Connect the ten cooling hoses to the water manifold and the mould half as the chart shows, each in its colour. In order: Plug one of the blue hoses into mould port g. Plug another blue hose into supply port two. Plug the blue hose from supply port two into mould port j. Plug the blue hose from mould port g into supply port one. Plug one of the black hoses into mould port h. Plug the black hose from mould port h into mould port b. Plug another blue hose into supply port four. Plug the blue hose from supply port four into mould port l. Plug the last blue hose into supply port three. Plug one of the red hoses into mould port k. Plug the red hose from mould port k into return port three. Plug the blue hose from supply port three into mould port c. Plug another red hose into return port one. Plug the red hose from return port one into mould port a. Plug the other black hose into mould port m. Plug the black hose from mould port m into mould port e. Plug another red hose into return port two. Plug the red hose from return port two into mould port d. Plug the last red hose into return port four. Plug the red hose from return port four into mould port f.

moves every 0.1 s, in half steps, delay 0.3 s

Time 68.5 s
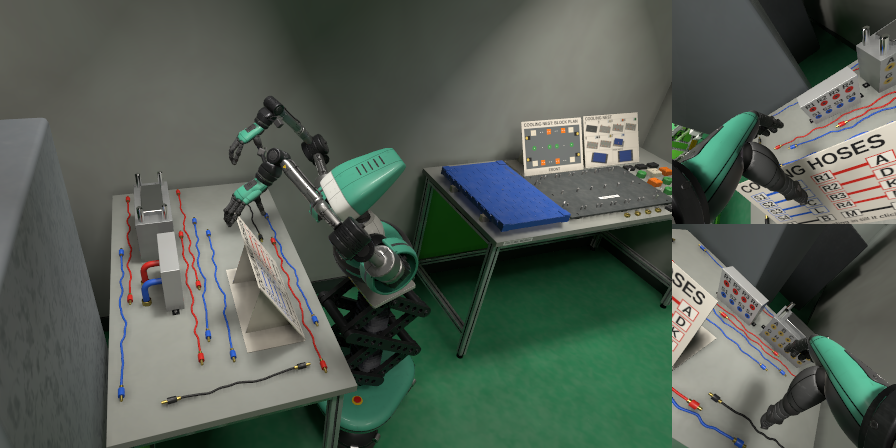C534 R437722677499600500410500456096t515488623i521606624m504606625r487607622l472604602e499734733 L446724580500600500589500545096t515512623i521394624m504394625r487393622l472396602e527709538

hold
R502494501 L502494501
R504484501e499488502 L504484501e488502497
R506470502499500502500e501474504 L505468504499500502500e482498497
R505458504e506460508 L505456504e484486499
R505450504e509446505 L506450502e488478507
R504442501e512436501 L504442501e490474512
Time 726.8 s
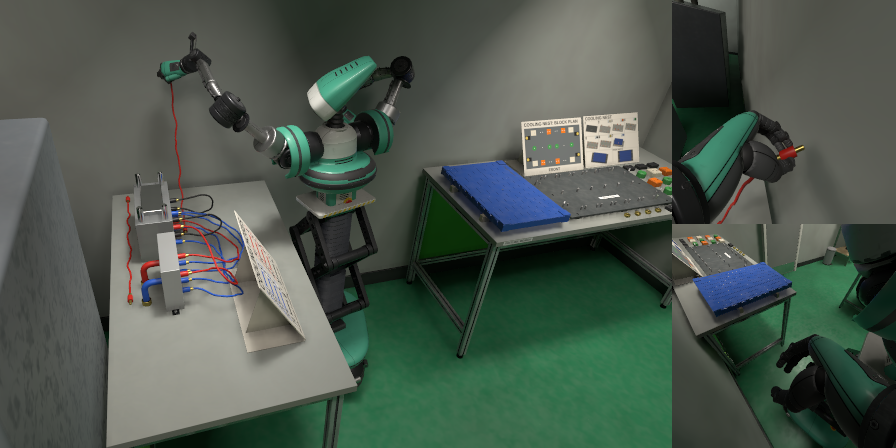C534 R545739794520587545577514438028t515525624i524569625m506568625r490540566l479539559e587660781 L350668750474564573595505530013t515467625i523439625m506438625r490457556l478458551e424663649

L573450514512516504500
L583472515510518503500t502483495i499509497m499508497
L589488516508520501500t501487496i499507498m500506498
L591500516506520501500t502486495m500507497
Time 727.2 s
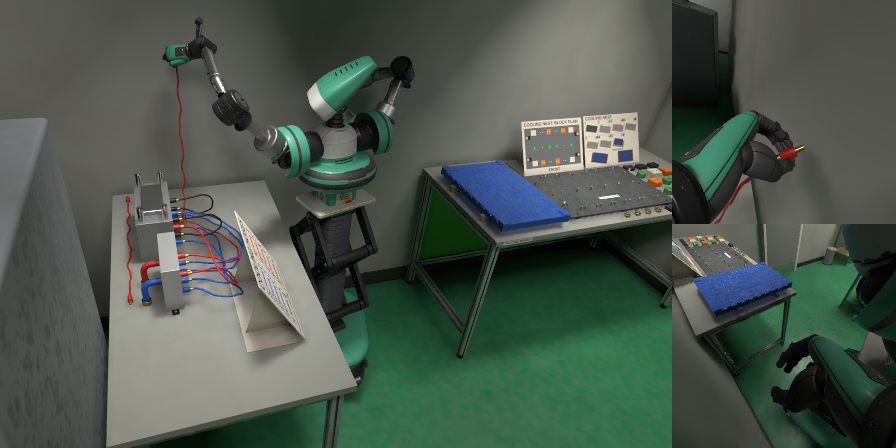C534 R545739794520587545577514438028t515525624i524569625m506568625r490540566l479539559e587660781 L361654753478556580597505524013t515467625i523439626m506438625r490457556l478458551e427662647

L588504518506520501500t502484495i499508497m500508497
L575506514506516501500t502482494i499509497m499509496
L557504512504512501500i499510497
L533502506502508500500t502483494i499509497
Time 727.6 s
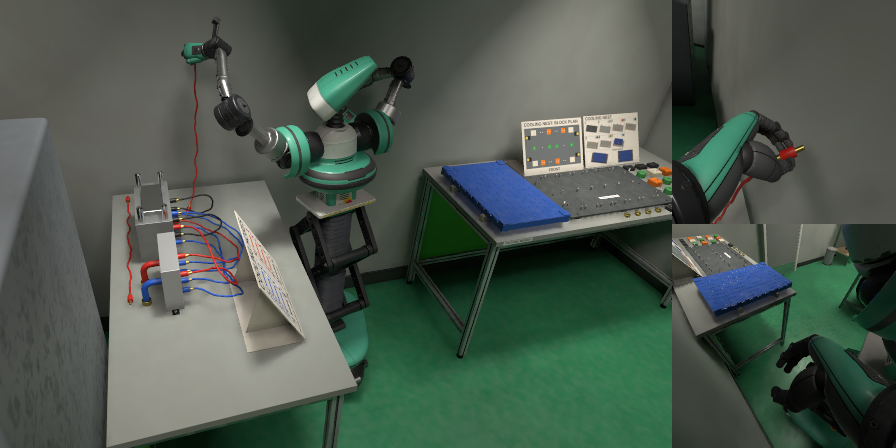C534 R545739794520587545577514438028t515525624i524569625m506568625r490540566l479539559e587660781 L380653756488551585599505511014t515467625i524439626m506438625r490457556l478458551e429664641

Lt502485495i499508497m500507496
L502500500t502487496i498507498m500506497
hold
hold
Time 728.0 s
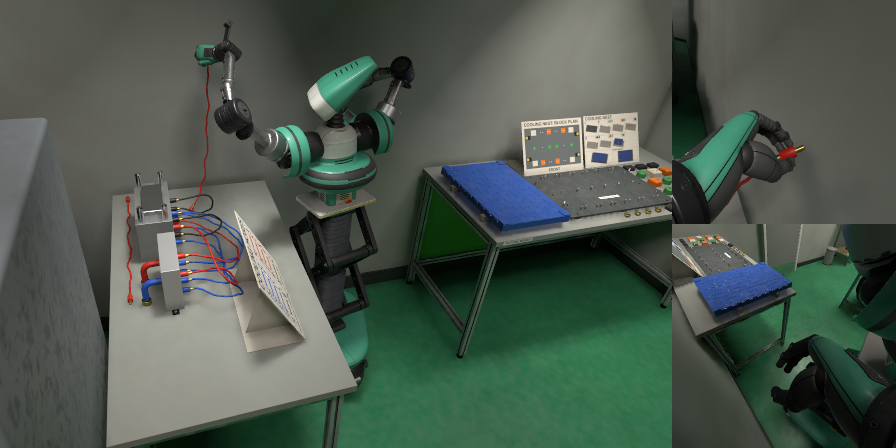C534 R545739794520587545577514438028t515525624i524569625m506568625r490540566l479539559e587660781 L388653757493549587600506505013t515467625i524439625m506438625r490457556l478458551e430665639

hold
hold
hold
hold
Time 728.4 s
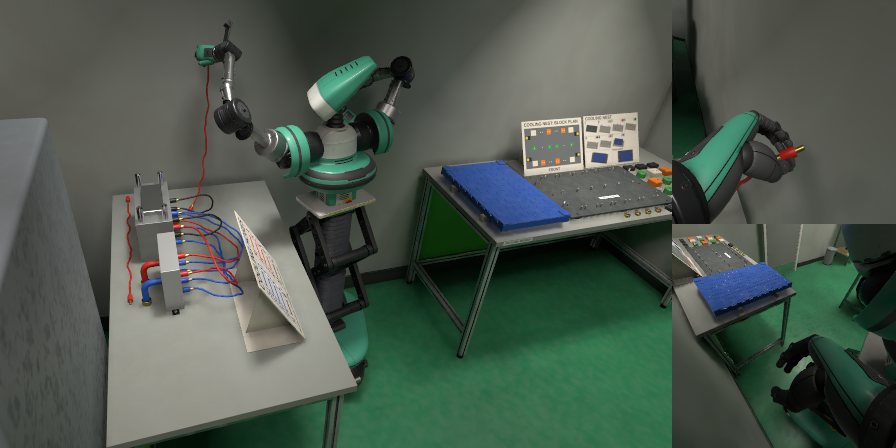C534 R545739794520587545577514438028t515525624i524569625m506568625r490540566l479539559e587660781 L388653757493549587600505505014t515467625i523439626m506438625r490457556l478458551e430665639

hold
B500499501
B497494508
B493484521
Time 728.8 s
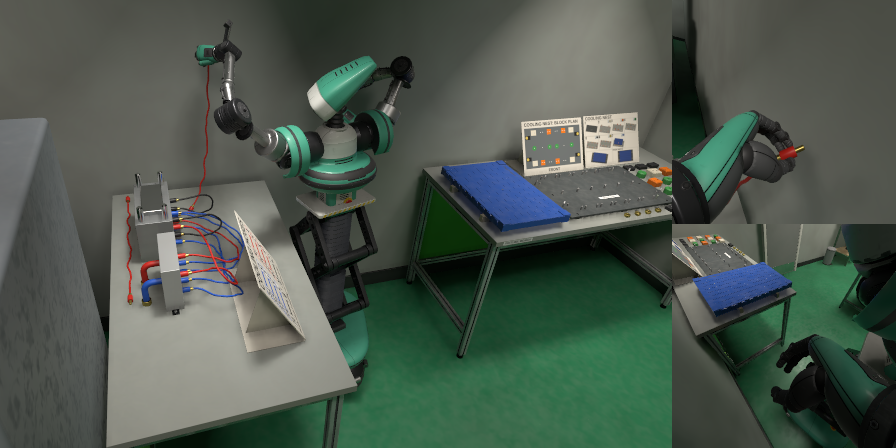C534 R545739794520587545577514438028t515525624i524569625m506568625r490540566l479539559e587660781 L388653757493550587600505505014t515467625i523439626m506438625r490457556l478458551e430665639

B489473535
B486465546
B485462551
B485461552
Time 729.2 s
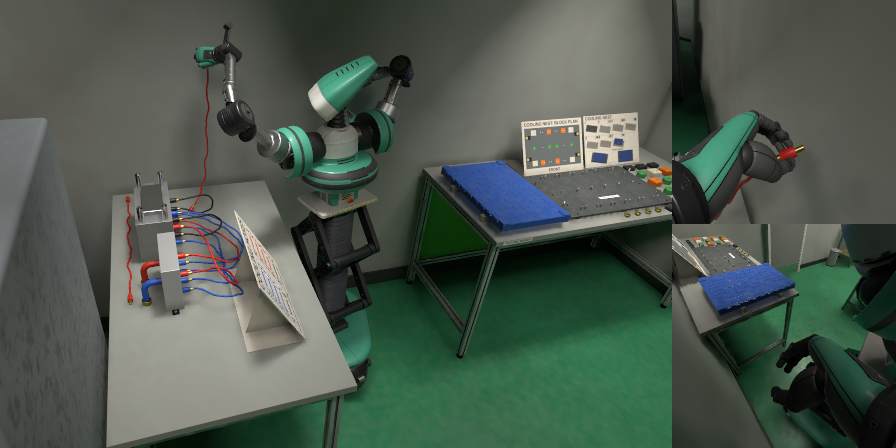C534 R545739797518587547581514443028t515525624i524569625m506568625r490540566l479539559e589660786 L389654751489549586599505510014t515467625i523439626m506438625r490457556l478458551e439665636

B486464547
B488471539
B492482526
hold
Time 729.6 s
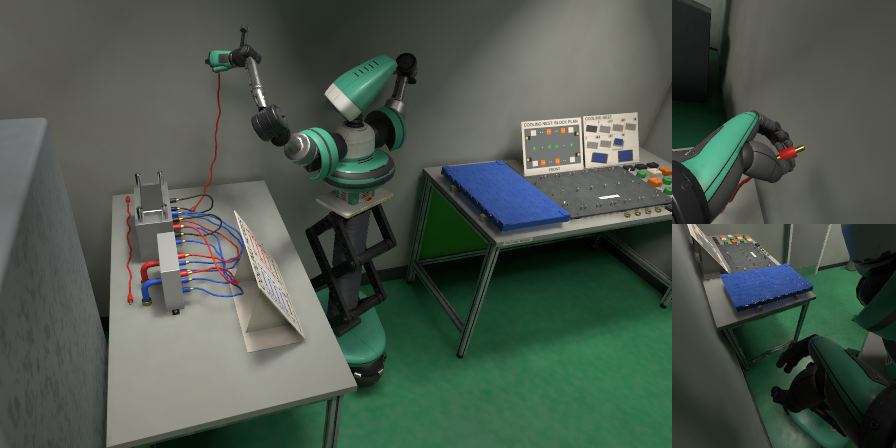C534 R549739804510587548588515455028t515525624i524569625m506568625r490540566l479539559e593660799 L403653737476549584597506524014t515467625i523439626m506438625r490457556l478458551e466665629

hold
hold
hold
hold
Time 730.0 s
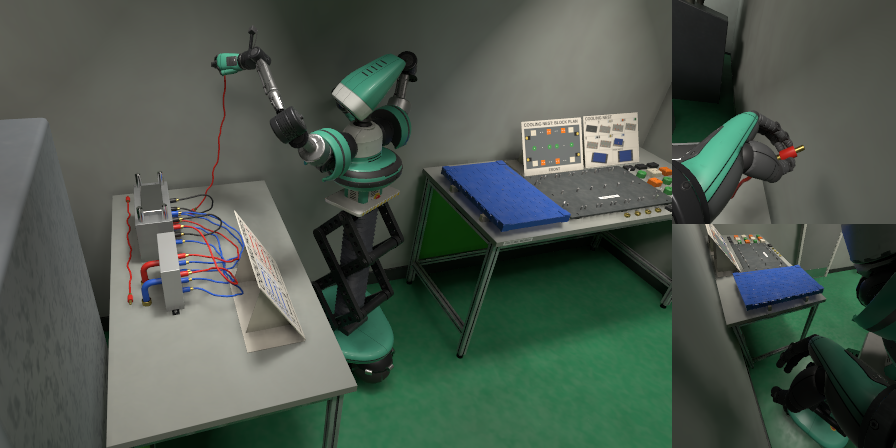C534 R549739806508587549590514459028t515525624i524569625m506568625r490540566l479539559e593660803 L406653732472549582596506529014t515467625i523439626m506438625r490457556l478458551e474665627

hold
hold
hold
hold
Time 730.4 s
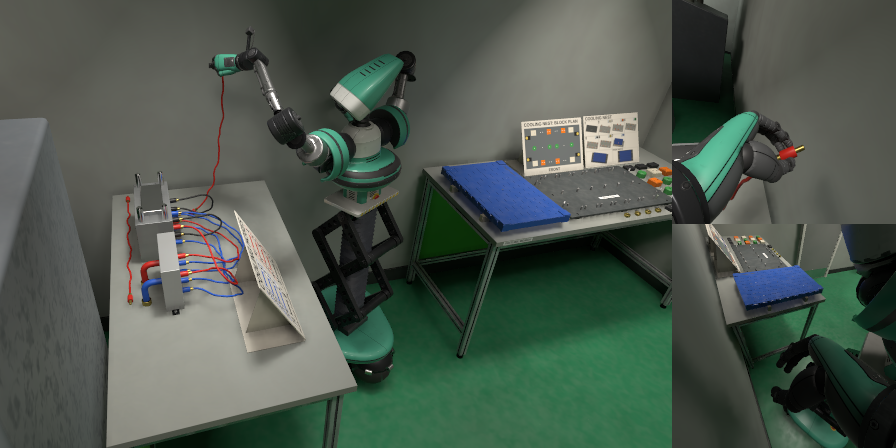C534 R549739806508587549590514459028t515525624i524569625m506568625r490540566l479539559e593660803 L406653732472550582596506529014t515467625i523439626m506438625r490457556l478458551e474665627

hold
hold
hold
Lt501487496m500506498
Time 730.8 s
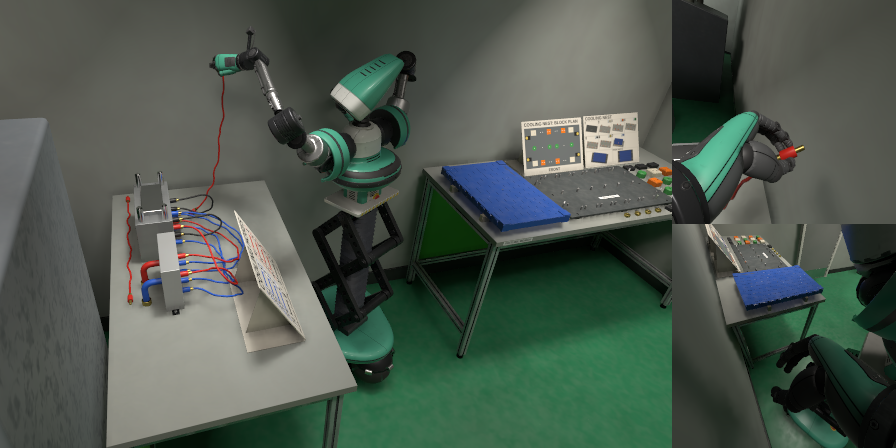C534 R549739805509587549590514459028t515525624i524569625m506568625r490540566l479539559e593660803 L405653732472550582596505529014t515467625i523439626m506438625r490457556l478458551e474665627

hold
hold
L512496509502504501500
L529488524504510501500
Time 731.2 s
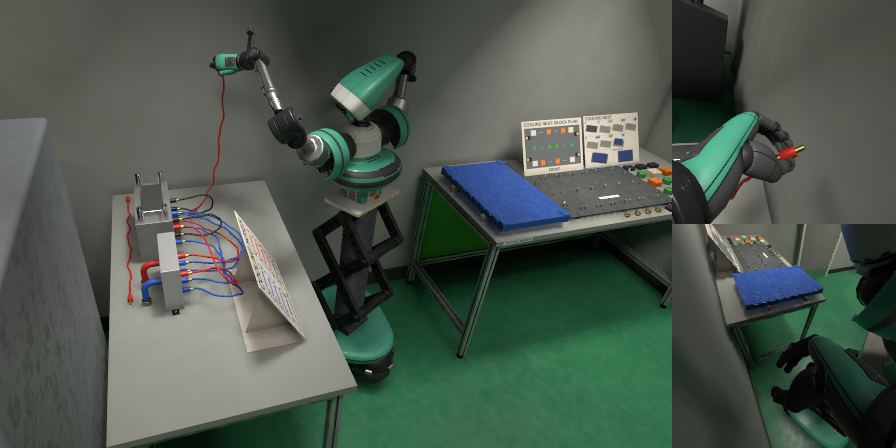C534 R549739806508587549590514459028t515525624i524569625m506568625r490540566l479539559e593660803 L406653732472549582596505529014t515467625i523439626m506438625r490457556l478458551e474665627

L550478541508518501500
L567472554510522502500
L576472558510524502500
L582476554508524501500
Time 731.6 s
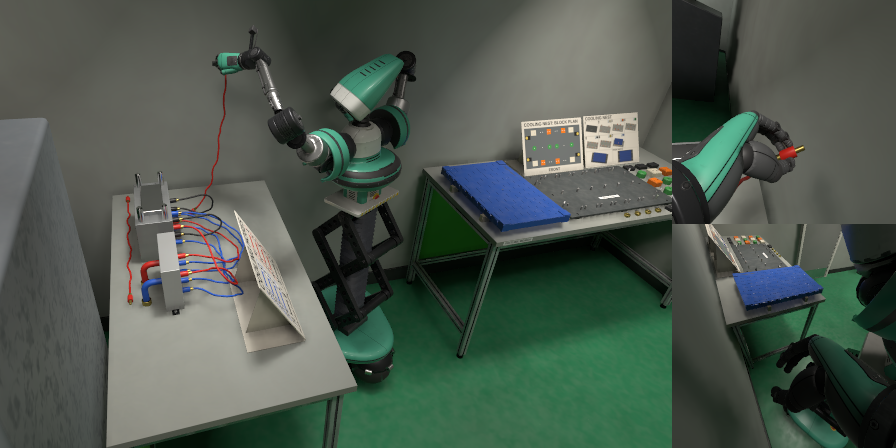C534 R549739806508587549590514459028t515525624i524569625m506568625r490540566l479539559e593660803 L411651736478547585597505522014t515467625i523439626m506438625r490457556l478458551e474665628

L583488530500516500500t502485496i499508497m499507497
L579508495487504499500t502483495i499509497m499508497
L559518470479494498500t502482494i499510496m499509496
L532522461480488496500
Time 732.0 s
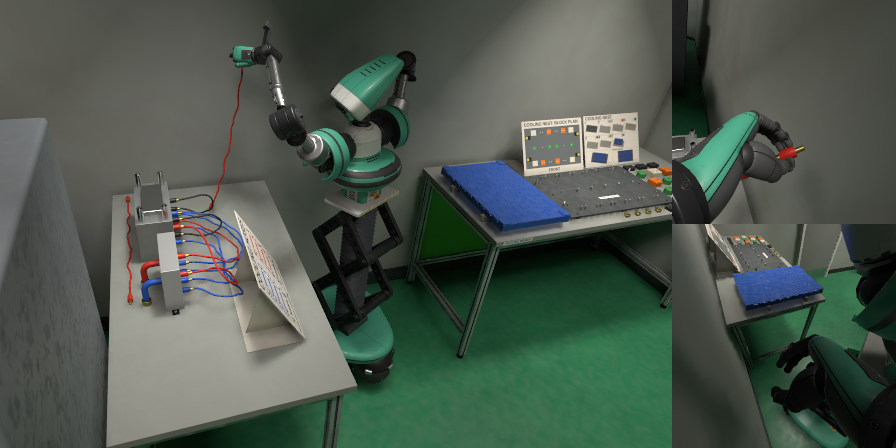C534 R549739806509587549590514459028t515525624i524569625m506568625r490540566l479539559e593660803 L428647747490543590600505508014t515467625i524439626m506438625r490457556l478458551e476663629

L513524462482486497500
L504524463482486497500t503481494i498509497
L503522465483486495500
L504522463484486496500
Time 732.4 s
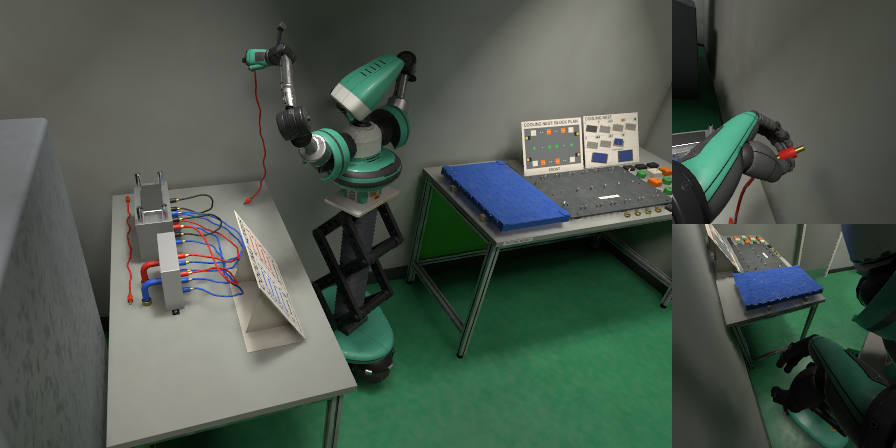C534 R549739805508587549590514459028t515525624i524569625m506568625r490540566l479539559e593660803 L436651739485554583599505515013t515467625i524440625m506438625r490457556l478458551e481663626

L504522463484486496500
L503522460484486496500e505504493
L502522462483486495500e493508495
L502522462483486495500e493508497
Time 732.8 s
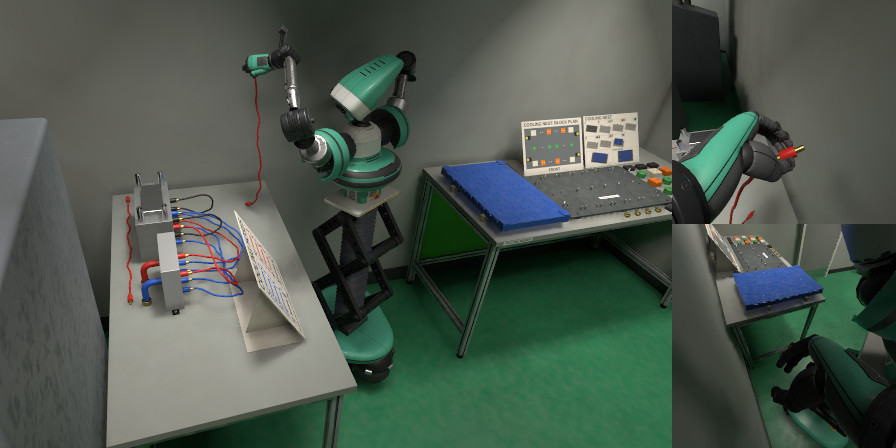C534 R549739806508587549590514459028t515525624i524569625m506568625r490540566l479539559e593660803 L436656731479563574597505524013t515467625i524439625m506438625r490457556l478458551e484663624

L501524464483486493500
L503522465485486494500
L504522463485486494500
L504522463483486493500
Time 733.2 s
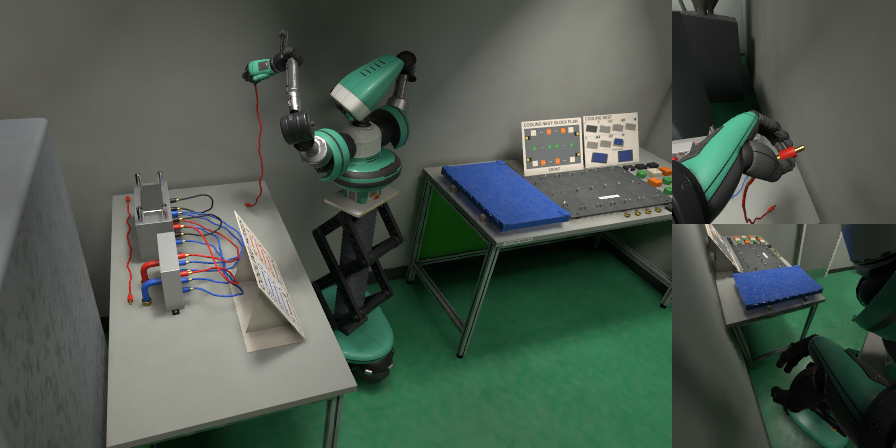C534 R549739806509587549590514459028t515525624i524569625m506568625r490540566l479539559e593661803 L436662723474572564594505533013t515467625i524439625m506438625r490457556l478458551e484665623

L502522462483486493500
L501522464484486492500
L501524464486484492500t502484495i499508497m500507497
L502522462486484492500t502483494i499509497m500508497
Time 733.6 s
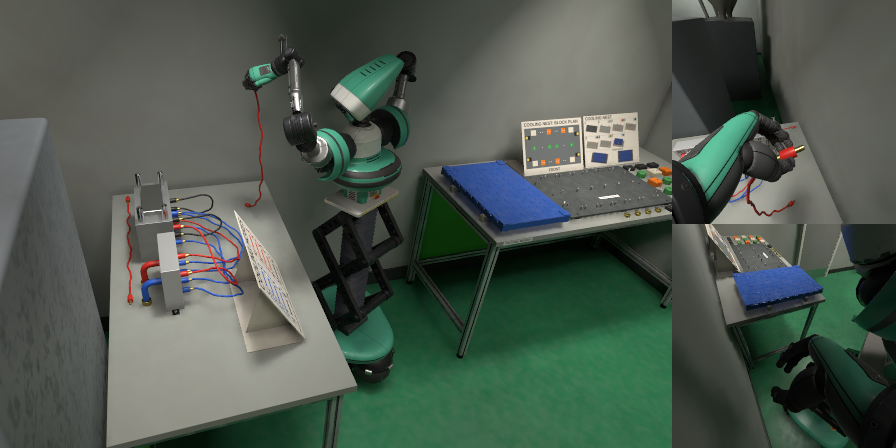C534 R549739806508587549590514459028t515525624i524569625m506568625r490540566l479539559e593661803 L437667715471580553591505541013t515467625i524439625m506438625r490457556l478458551e486665622

L502522462486486492500t502484495i499508497m500507497
L502522462484486492500t502482494i498509497m500508497
L501524464485486490500t502484495i498508498
L501524464487486490500t502483494i498509497
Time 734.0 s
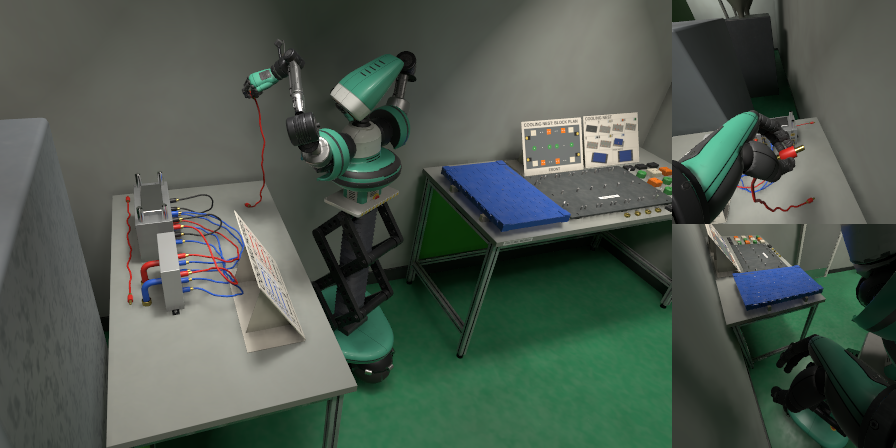C534 R549739806508587549590514459028t515525624i524569625m506568625r490540566l479539559e593661803 L437672705471587540586505551013t515467625i524439625m506438625r490457556l478458551e488665621

L501524464487486490500t502485495i499509497
L500522461487484490500t502486495i499508497m500507497
L498532450485480488500t502486496
L494546433484474487500t502487496i499506498m500506497
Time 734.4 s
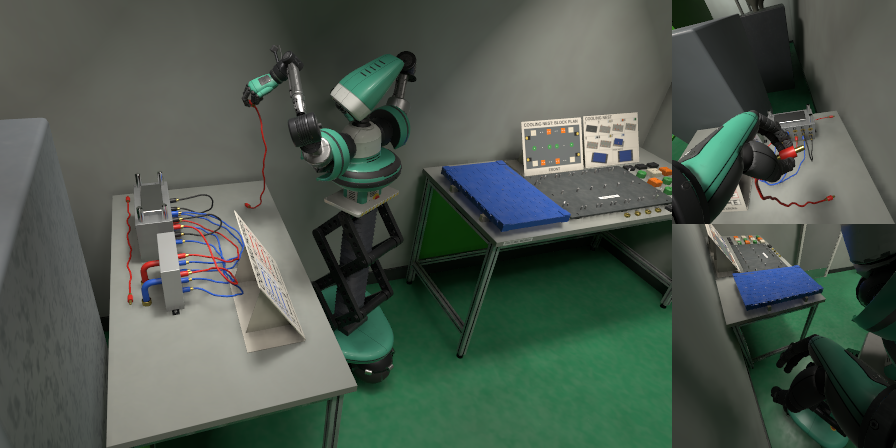C534 R549739806508587549590514459028t515525624i524569625m506568625r490540566l479539559e593661803 L437677698473591530581505558014t515467625i524439625m506438625r490457556l478458551e490665621

L487556424484470485500t502485495i499507498m499507497
L482560420488468487500t502483495i499508498m499508497e519512484
L475562421491466490500t502481494i498509497e524512484
L472564423493466495500e520518482
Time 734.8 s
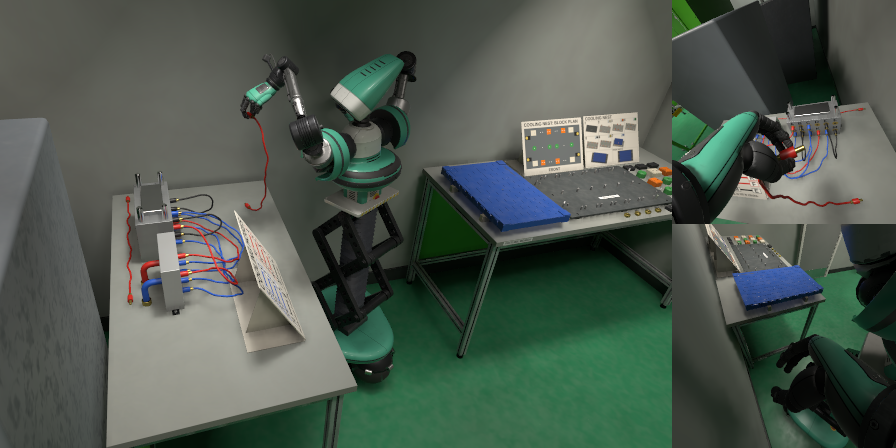C534 R549739806508587549590514459028t515525624i524569625m506568625r490540566l479539559e593661803 L436686685477596516570505571014t515467625i524439625m506439625r490457556l478458551e491667618

L469566426496468499500m500509496e514526480
L465566426499468502500e514524480
L462566427500468504500e506528479
L461566429502468507500e505524483
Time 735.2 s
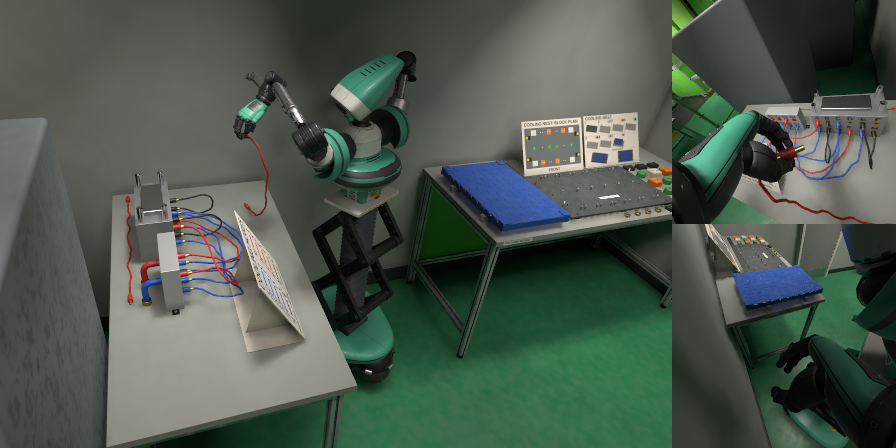C534 R549739806508587549590514459028t515525624i524569625m506568625r490540566l479539559e593661803 L431699669479597507553505585013t515467625i523439625m506438625r490457556l478458551e495672614

L461568431502468507500
L461566429500466506500
L461566429500468506500
L462566427499468508500
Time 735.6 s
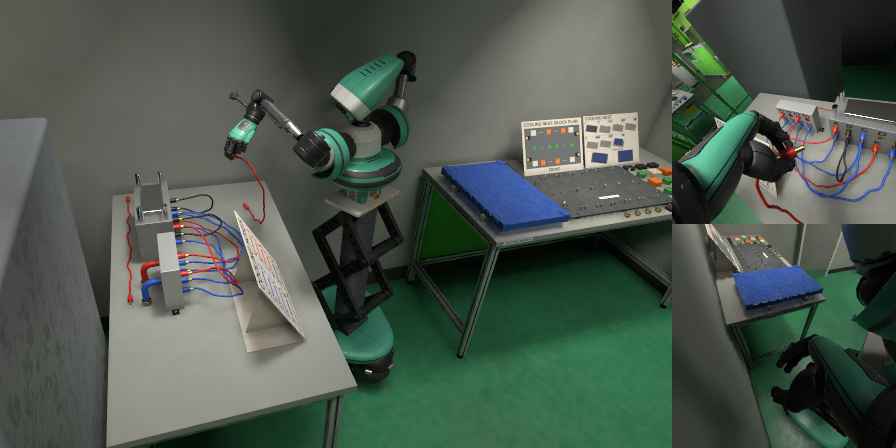C534 R549739805508587549590514459028t515525624i524569625m506568625r490540566l479539559e593660803 L422713654475597504532505595013t515467625i523439625m506439625r490457556l478458551e496677610

L465566426499470508500
L468566423500470506500
L476564420500472504500
L481562417500476504500
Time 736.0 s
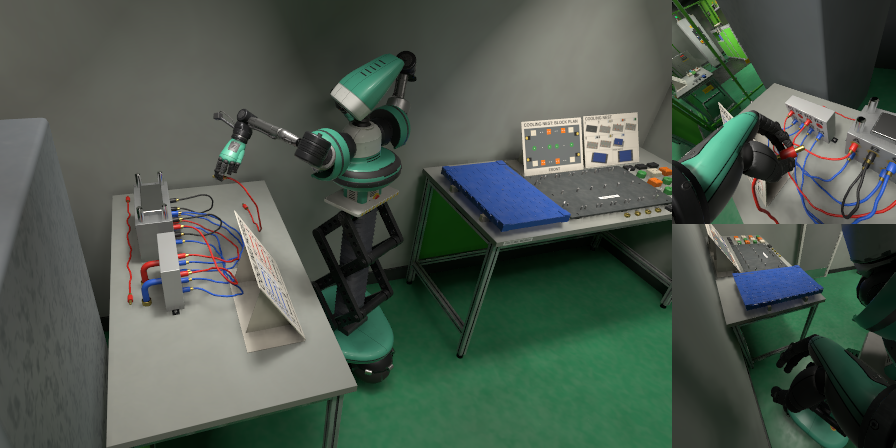C534 R549739806508587549590514459028t515525624i524569625m506568625r490540566l479539559e593660803 L415727639470595498510505599013t515467625i523439625m506439625r490457556l478458551e496676610

L486560415499478504500
L491558413499480504500e500510496
L496558412499482502500
L500556412499484502500
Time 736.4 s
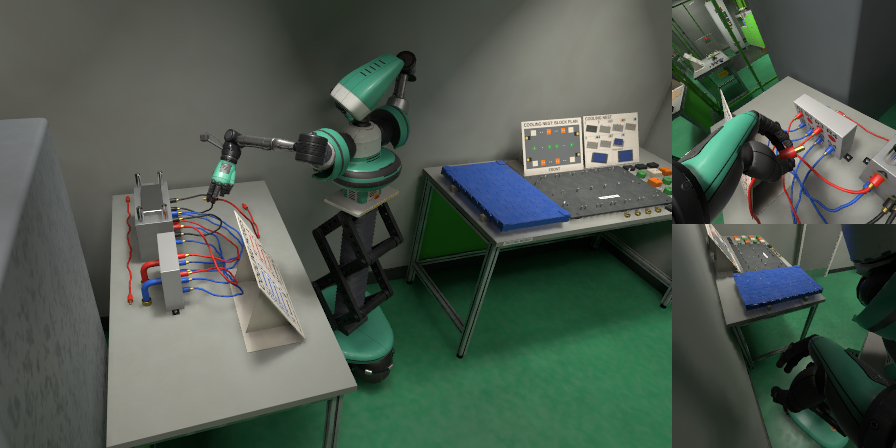C534 R549739806508587549590514459028t515525624i524569625m506568625r490540566l479539559e593660803 L410740622469595493492505600013t515467625i523439625m506439625r490457556l478458551e496677610

L501560415499486502500
L500566418499486502500
L496576429498486499500
L493586441498488499500
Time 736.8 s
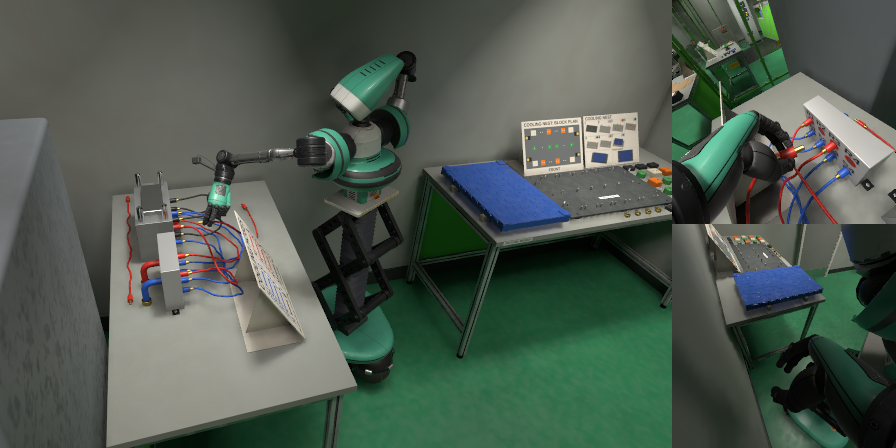C534 R549739806508587549590514459028t515525624i524569625m506568625r490540566l479539559e593660803 L410752604469594489481505598013t515467625i523439625m506439625r490457556l478458551e495679609

L493582458499490502500
L493566474499492502500
L494540487
L498516495
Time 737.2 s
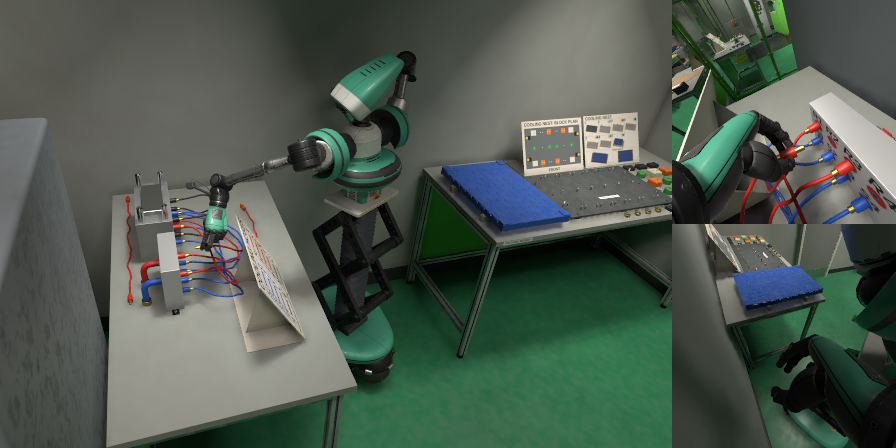C534 R549739806508587549590514459028t515525624i524569625m506568625r490540566l479539559e593661803 L409769591470594486472505596013t515467625i523439625m506439625r490457556l478458551e488683609

hold
Lt501487496i500507498m499506497
hold
L490504498
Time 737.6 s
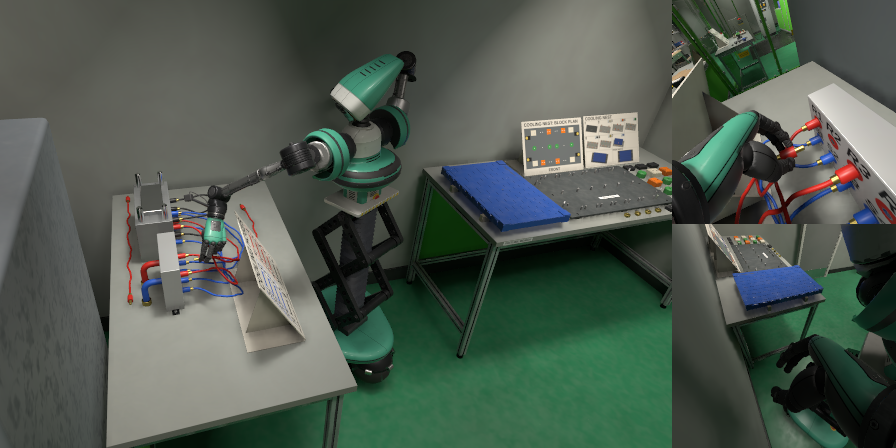C534 R549739806508587549590514459028t515525624i524569625m506568625r490540566l479539559e593660803 L408774589470594485470505595013t515467625i523439625m506439625r490457556l478458551e485685609

L476512495499498502500i499506498
L461520491
L451522487499498502500
L455518489499498502500
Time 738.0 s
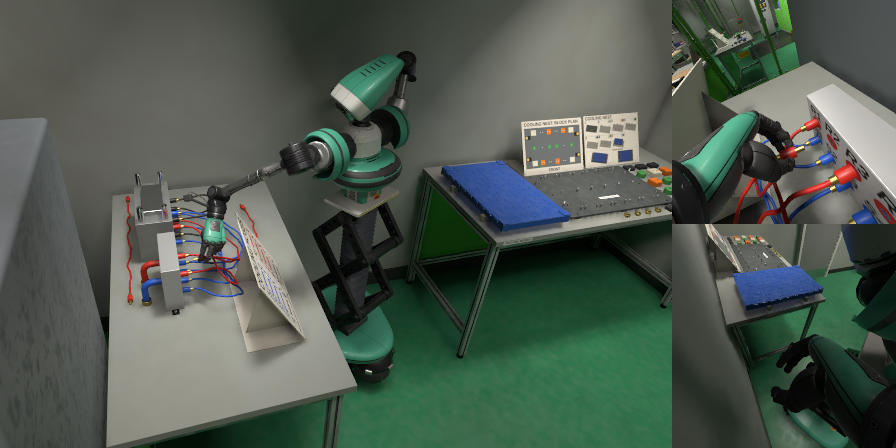C534 R549739806508587549590514459028t515525624i524569625m506568625r490540566l479539559e593660803 L406775589470594485470505595014t515467625i525439625m506438625r490457556l478458551e483686609

L465508491t502485495i498507497m500507497
L477500493t502483494i498508497m500508496
L487498495499500502500t502487496i499507498m500506497
L494500498
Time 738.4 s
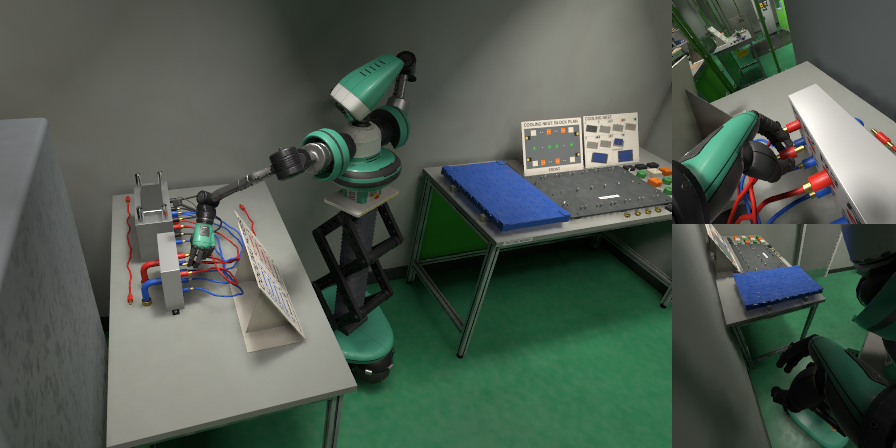C534 R549739806508587549590514459028t515525624i524569625m506568625r490540566l479539559e593660803 L397779587469594485469505595014t515467625i524439625m506438625r490457556l478458551e476691610

L496500499m500506498
hold
L500498500
hold
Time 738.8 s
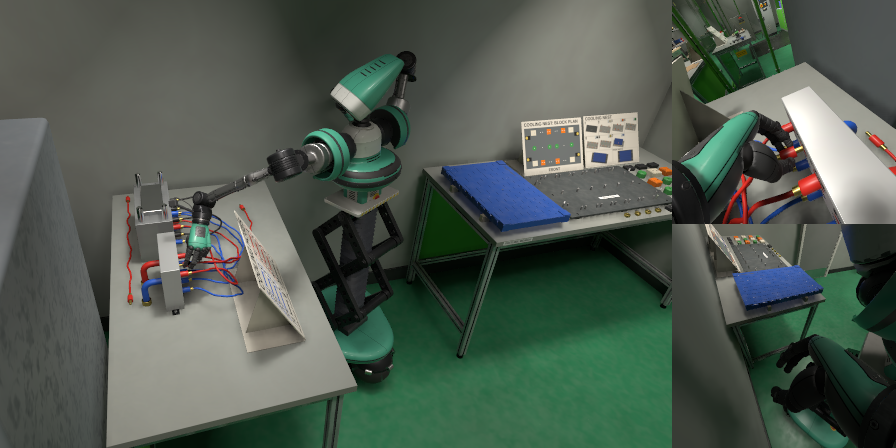C534 R549739806508587549590514459028t515525624i524569625m506568625r490540566l479539559e593660803 L395779586469594484469505595014t515467625i524439625m506438625r490457556l478458551e474692610

L496498499500496500500t502483494i498508497m499508496
L490500498500492500500i498509497m499509496
L486500497500492500500t503481494
L486500497500492500500t504478493i498510497m500510496
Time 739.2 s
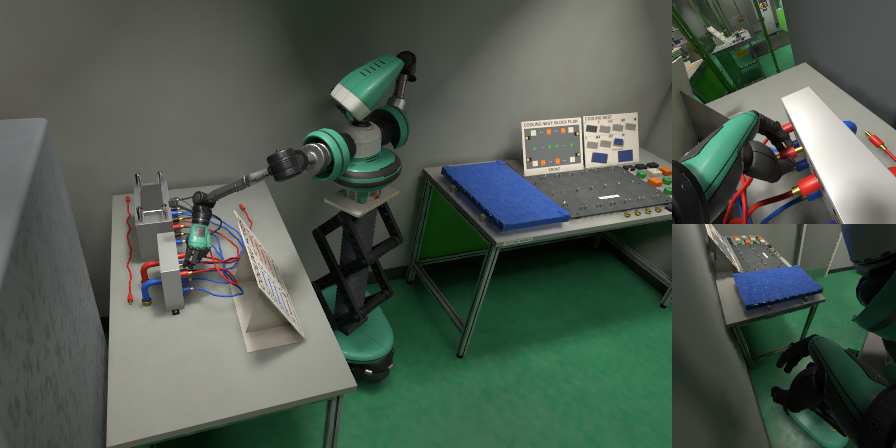C534 R549739806508587549590514459028t515525624i524569625m506568625r490540566l479539559e593660803 L395779586469594484468505595014t515467624i524439625m506438625r490457556l478458551e474692610

L488500497t506476491i498511496m500511495
L490502498500502500500t507474490i498511496m500512495
hold
hold
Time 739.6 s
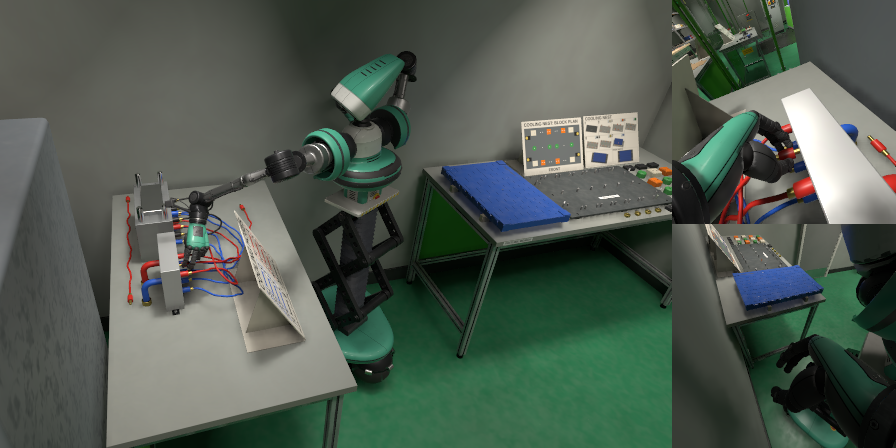C534 R549739806508587549590514459028t515525624i524569625m506568625r490540566l479539559e593660803 L393778586470594482463506593013t513467624i523440625m505438625r490457556l478458551e472694611

hold
hold
L498502499t504482494i499508497m500509496
L500502500501500503500t501495499i500502499m500503499
L504502500502494505500t500501500i500499500m500499500
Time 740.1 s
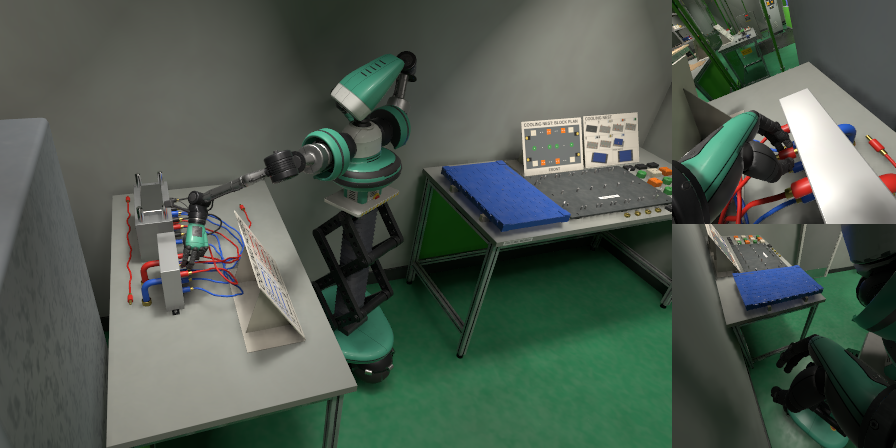C534 R549739806508587549590514459028t515525624i524569625m506568625r490540566l479539559e593660803 L393778586470594483464506593013t514467624i523440625m505438625r490457556l478458551e472694611

L508502501503486508500t500501500i500499500m500499500
L514502503505478510500t500501500i500498500m500498500
L516502504508474514500t500502500i500497500m500498500
L517502505508470514500t500503500i500496500m500496500
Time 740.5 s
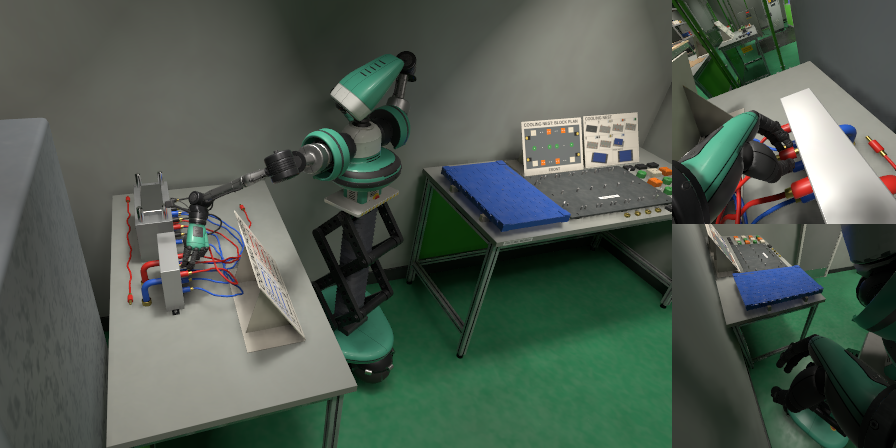C534 R549739806509587549590514459028t515525624i524569625m506568625r490540566l479539559e593660803 L394779586467593483460503592017t514469625i524439625m505437625r490457556l478458551e472694610

L517502505507470516500m500498500e507508494
L517504507505470515500m500500499r500500501
L516504504505470515500t501501499m500501500r500501502l500501501
L513504505504474512500m501500500r500502506l501502505
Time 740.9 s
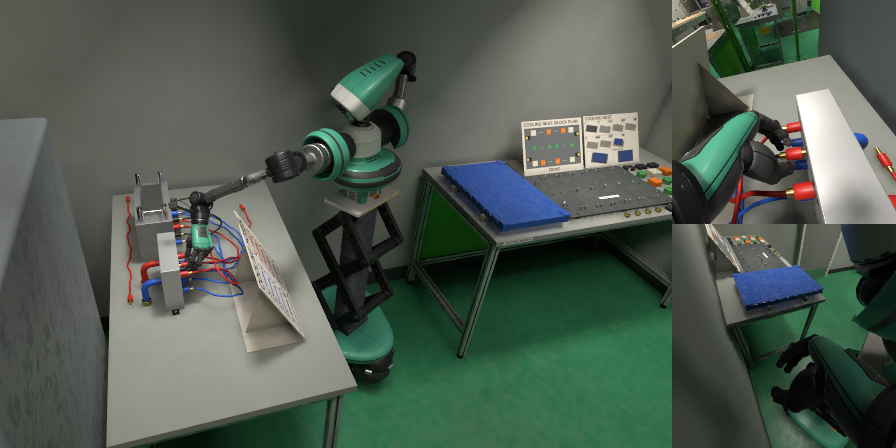C534 R549739806508587549590514459028t515525624i524569625m506568625r490540566l479539559e593660803 L397779586462590480443494582023t514472625i524435625m505433625r490457556l478458551e473694610

L509502504503482510500t501501500r500501504l500502504
L506500502500490504500r500503504
Lr500502503l501502503
Li500499500r500501503
